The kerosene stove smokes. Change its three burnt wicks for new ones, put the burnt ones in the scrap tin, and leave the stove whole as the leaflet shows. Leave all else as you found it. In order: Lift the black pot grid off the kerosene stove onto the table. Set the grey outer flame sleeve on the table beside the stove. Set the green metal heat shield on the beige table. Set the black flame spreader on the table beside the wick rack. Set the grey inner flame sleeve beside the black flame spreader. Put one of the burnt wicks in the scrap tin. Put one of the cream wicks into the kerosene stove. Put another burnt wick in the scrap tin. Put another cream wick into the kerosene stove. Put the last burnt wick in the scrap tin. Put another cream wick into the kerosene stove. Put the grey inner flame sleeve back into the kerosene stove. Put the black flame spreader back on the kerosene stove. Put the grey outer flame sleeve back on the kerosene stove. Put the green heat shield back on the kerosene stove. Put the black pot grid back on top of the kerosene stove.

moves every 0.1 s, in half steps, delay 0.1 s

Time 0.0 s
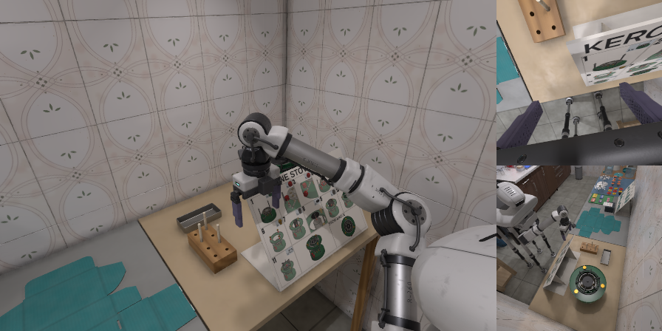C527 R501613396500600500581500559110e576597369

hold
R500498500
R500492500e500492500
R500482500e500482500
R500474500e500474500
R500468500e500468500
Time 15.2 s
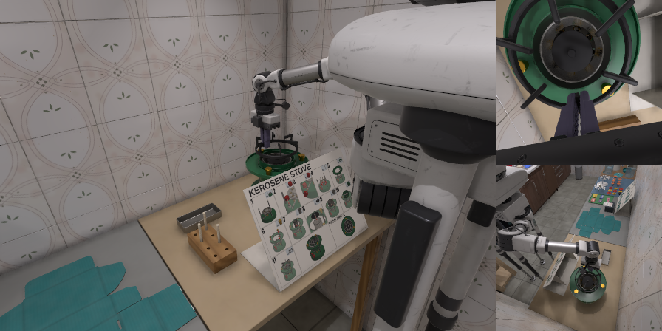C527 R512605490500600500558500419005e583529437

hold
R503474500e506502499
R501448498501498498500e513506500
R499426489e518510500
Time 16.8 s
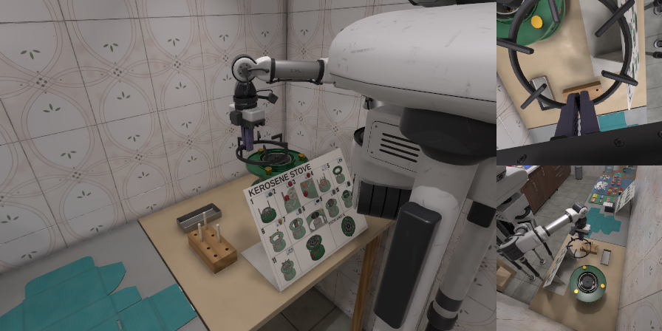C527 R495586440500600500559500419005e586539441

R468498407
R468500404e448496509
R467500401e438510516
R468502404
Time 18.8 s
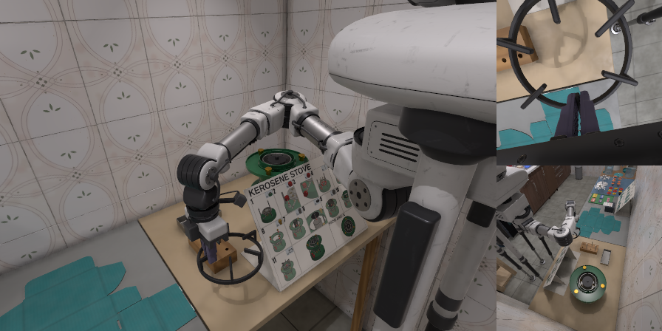C527 R472626372500600500559500419005e526557443

R502508501
hold
hold
hold
Re499470494
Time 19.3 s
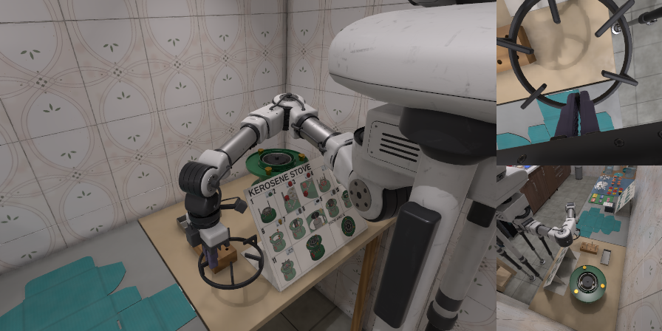C527 R472629372500600500559500419005e526559444

Re501438486
Re499422479
Re500422474
Re498422470
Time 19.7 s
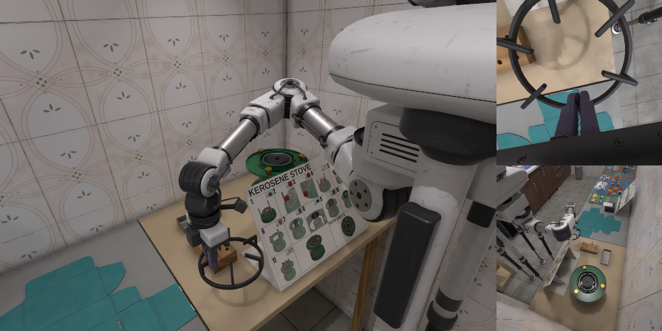C527 R472628372500600500559500419005e526548441

Re499426466
R500496500e499428463
Re499438463
hold
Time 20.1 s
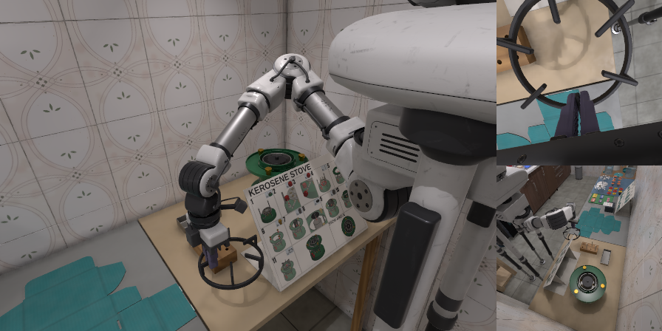C527 R472629372500600500559500419005e526533434

Re499486492
hold
hold
hold
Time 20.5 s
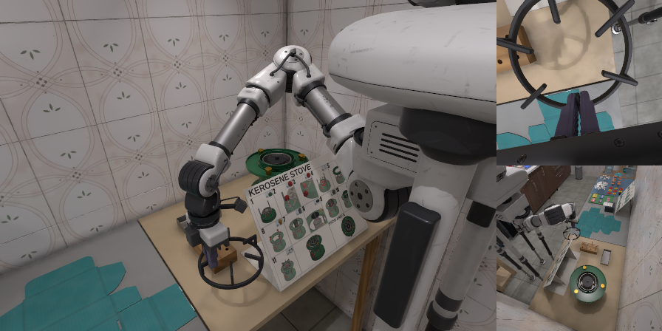C527 R472628372500600500559500419005e526528431

R501516498e491524511
R503536500e483552524
R500558500e476578532
R500570500e476596532
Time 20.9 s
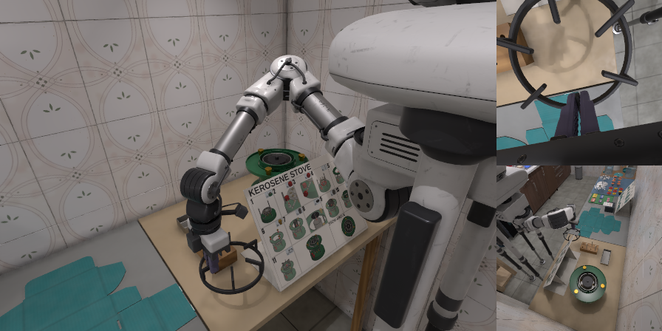C527 R472634372500600500559500419005e524534434

R501576498e478596526
R503572500e481572513
R503560500e482544503
R502544501e486526499
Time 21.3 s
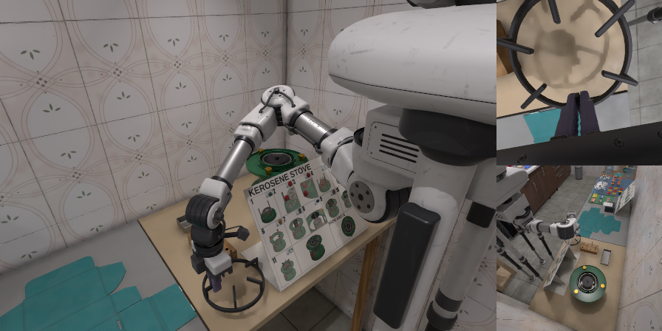C527 R472650372500600500559500419005e519553439

R502522501e491512498
Re496502499
hold
R500498500
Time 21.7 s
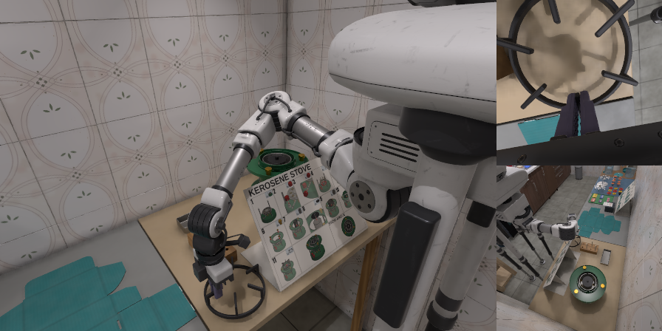C527 R472655372500600500559500419005e517557439

hold
R500504500
R500510500
R500518500
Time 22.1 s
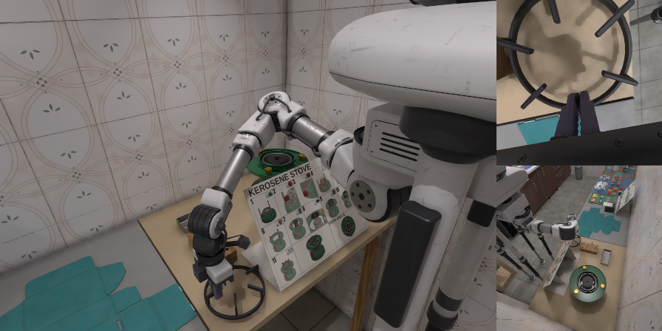C527 R472656372500600500559500419005e517557439

R502524501
R503524500
R501518498
hold
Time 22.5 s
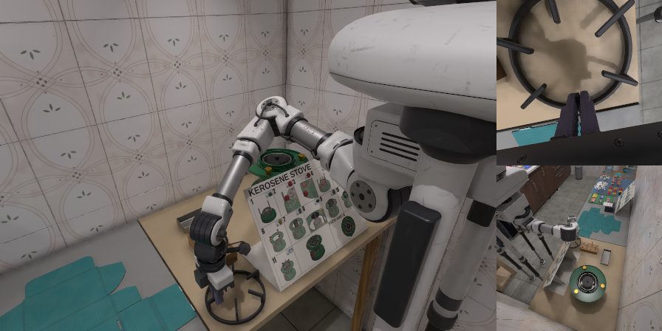C527 R472661372500600500559500419005e516560439

hold
hold
R500502500
R500504500
hold
hold
R500506500500500500522
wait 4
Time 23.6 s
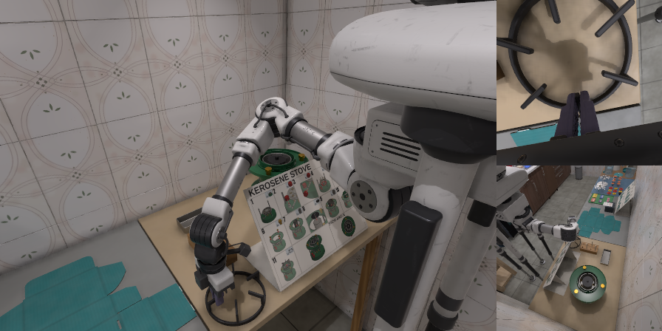C527 R472662372500600500559500419008e515561439

hold
hold
hold
R500482500
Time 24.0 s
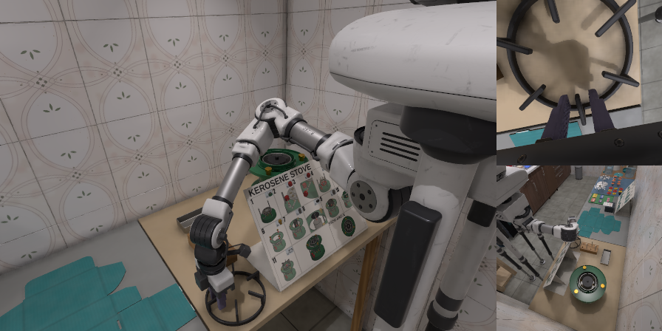C527 R472662371500600500559500419027e515561439

R500462500
R500442500
R500430500
R498424506
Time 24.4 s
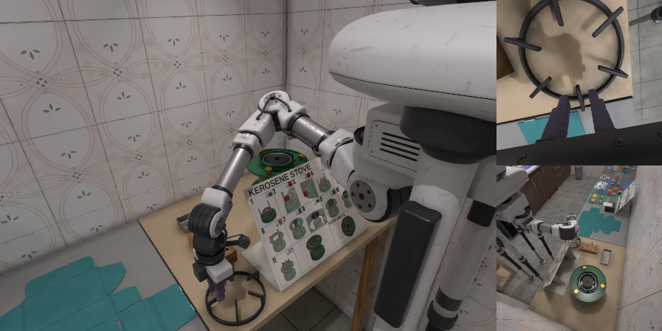C527 R472653371500600500559500419027e517556439

R494426513
R486430533
R475434552e547488518
R467448571e549516525
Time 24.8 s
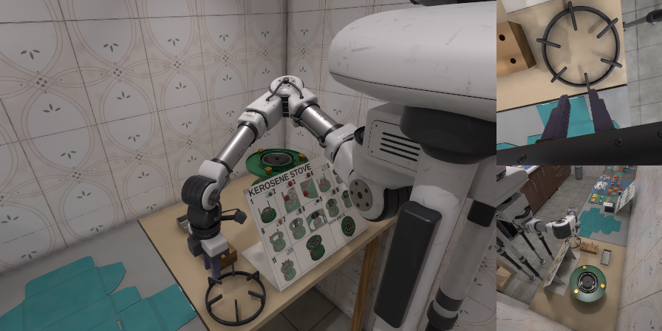C527 R470637376500600500559500419027e524547440

R463462583e543516520
R462470588
R462468588
R466470589
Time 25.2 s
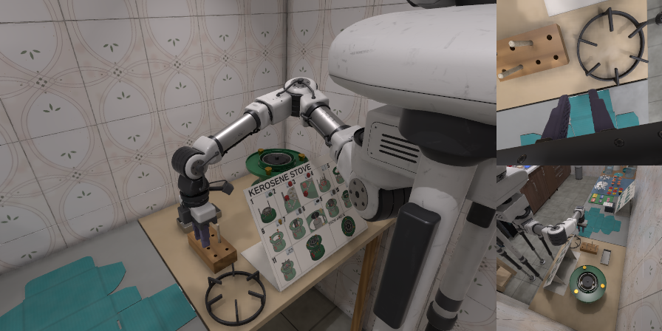C527 R462628394500600500559500419027e534549444

R472472591
R485474591
R499474592502500501481
R518474592
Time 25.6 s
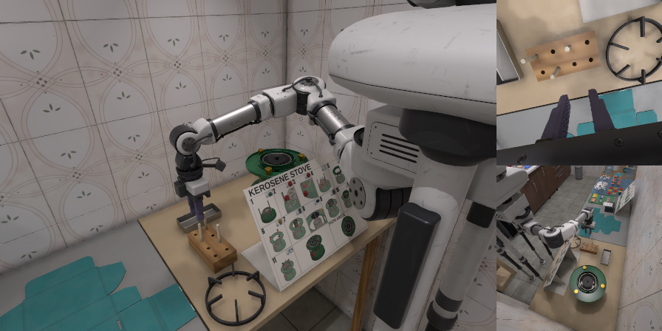C527 R458622414500600500559500419027e540548446

R534476590
R551480583
R563486575
R570490566
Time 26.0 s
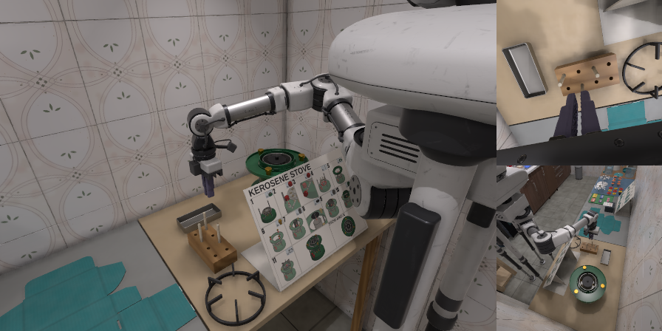C527 R466617433500600500559500419007e553547447

R577492561
R578494559
R577494558
R577492558
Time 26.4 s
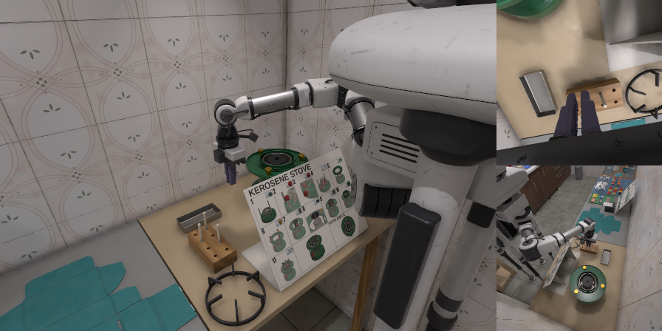C527 R483615446499600500559501419007e571547447

R578492559
R580492560
R583492560
R580492560
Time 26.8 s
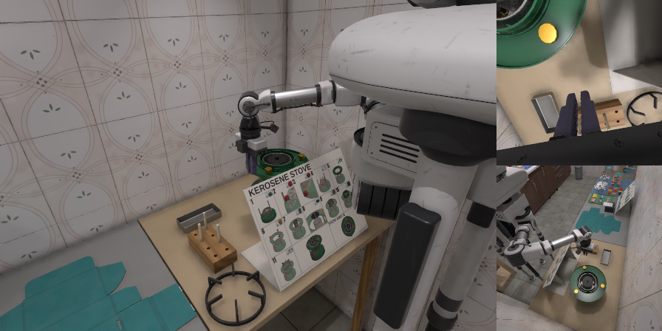C527 R500614459499600500559501419007e587548443

R577490563
R577490563
R578492559
R580492558
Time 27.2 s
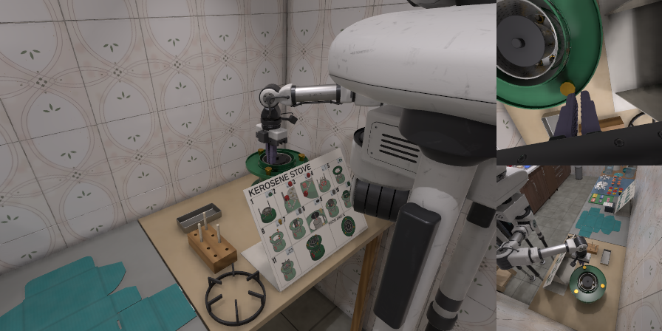C527 R517612472499600500559500419007e600549438

R576494555
R558512543
R535532526
R517536514
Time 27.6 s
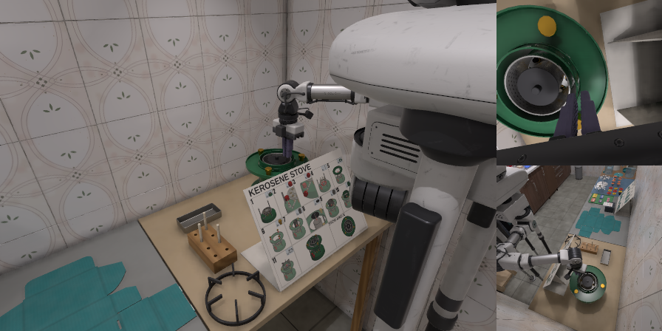C527 R532613482499600500559500419007e608551434

R505528504
R500514500
hold
hold
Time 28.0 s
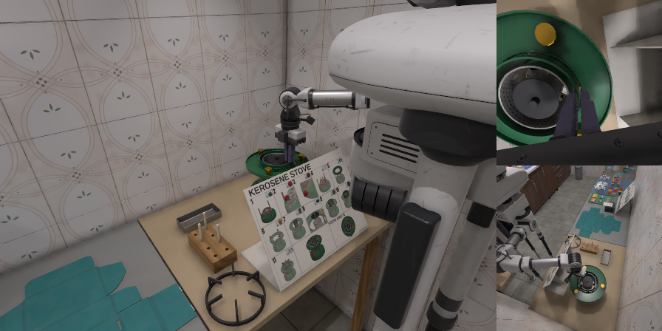C527 R533618483500600500559500419007e609554435

R494498508500500500540
R489496517500500500540
R483496524500500500540
R479496529500500500540
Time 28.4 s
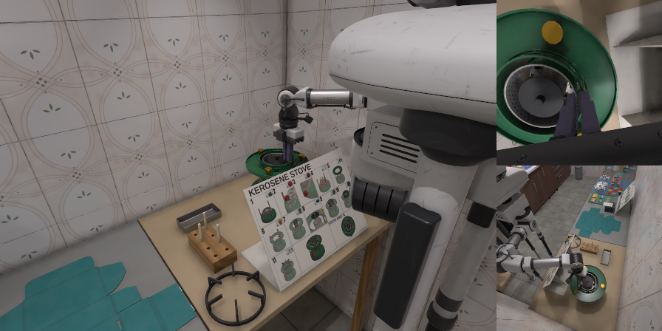C527 R531617486500600500559500419007e608554436

R477496531500500500540
R476498532500500500540
R476502532500500500539
R477504531
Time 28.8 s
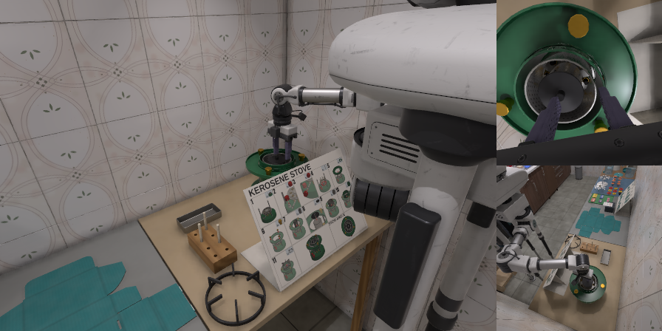C527 R526616493500600500559500419061e601554440

R483504524
R486504517
R492502509
hold
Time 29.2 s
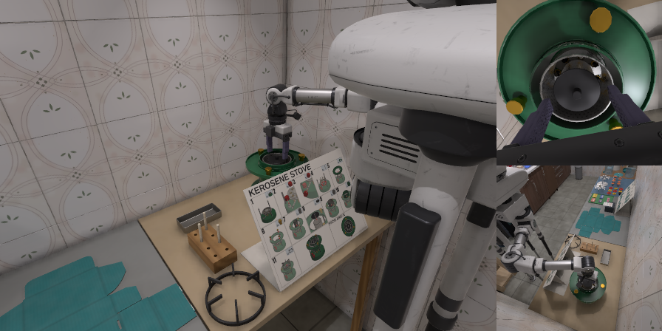C527 R523617497500600500559500419079e595556443

R500500500
hold
R500502500
R500508500
R500514500
R502520501
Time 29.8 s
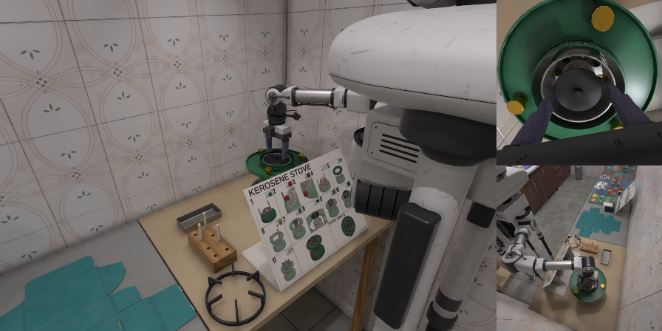C527 R523618497500600500559500419079e595556443

R502526501
R502530501
R500530500
R498524499
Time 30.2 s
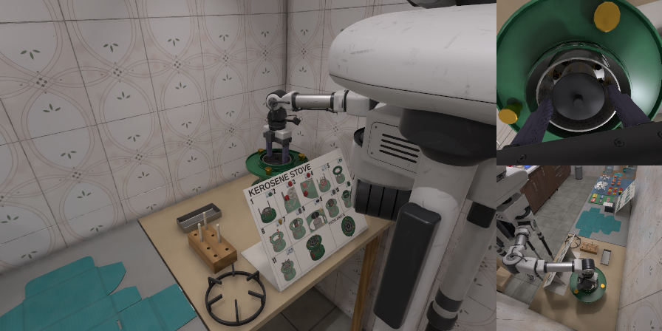C527 R523623498500600500559500419079e595559443

R500516500
R500508500
hold
hold
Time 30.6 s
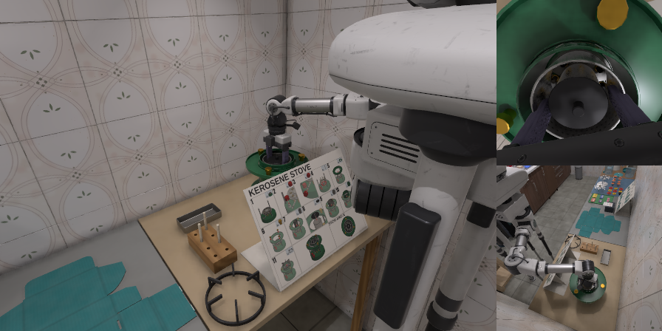C527 R523627498500600500559500419079e595561444

hold
R500500500500500500515
hold
hold
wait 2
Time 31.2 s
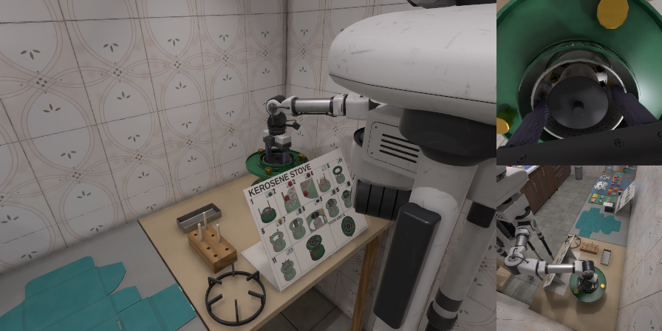C527 R523627497500600500559500419088e595561444

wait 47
R500494500
R500488500
R500480500
R500472500
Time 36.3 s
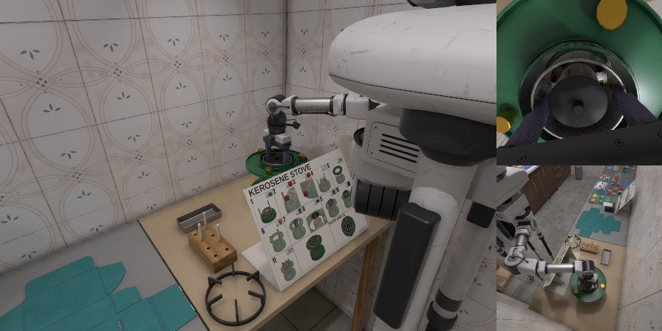C527 R523626498500600500559500419088e595560444

R500458500
R500444500
R501434498
R501430498
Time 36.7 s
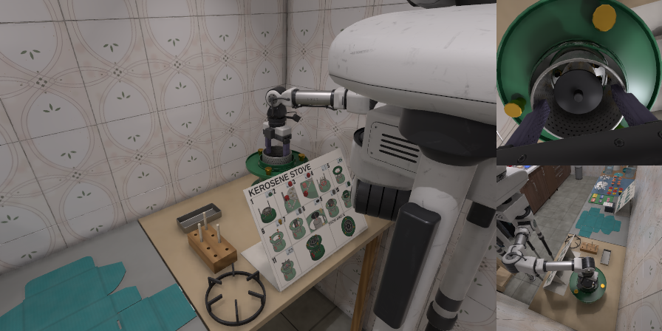C527 R523618497500600500559500419088e595556443

R500428500
R499430502
R499442502
R498456499
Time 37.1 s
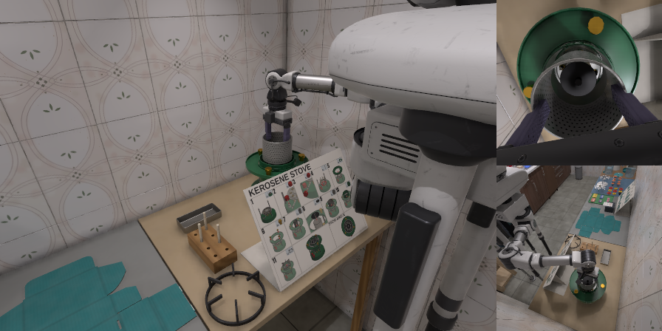C527 R523602497500600500559500419088e594549441

R498476499
R500492500
hold
hold
R480498499
